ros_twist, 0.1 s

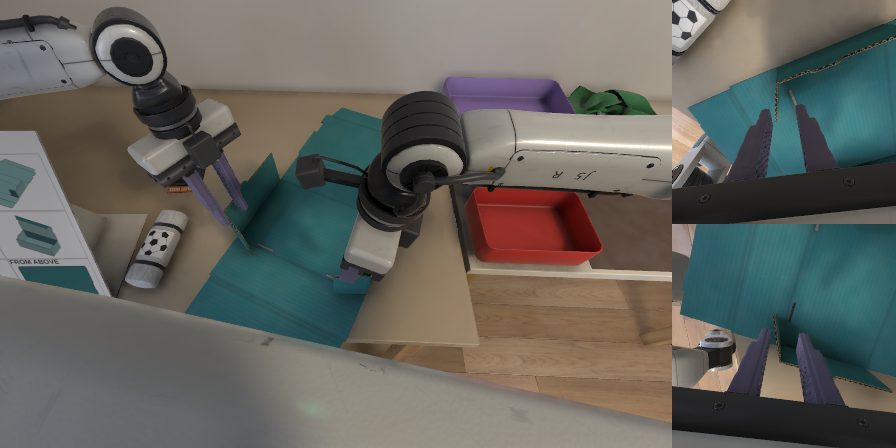R 333 30 119, 2 17 -99, 100 -10 0, 32. L 387 249 120, -8 -16 -98, 89 -46 0, 29. Base. Head 12 58. Camera 137 14 543, 52 11 -85, 21 -98 0

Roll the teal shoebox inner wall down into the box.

right_twist: {linear: {x: -0.030, y: 0.047, z: 0.001}, angular: {x: -0.13, y: -0.03, z: -0.08}}
right_gripper: {position: 0.050}
left_twist: {linear: {x: 0.050, y: -0.036, z: 0.006}, angular: {x: 0.00, y: 0.00, z: 0.21}}
left_gripper: {position: 0.042}
cmd_vel: {linear: {x: 0.000, y: 0.000}, angular: {z: 0.00}}
head: {pan: 0.00, tilt: 0.00}
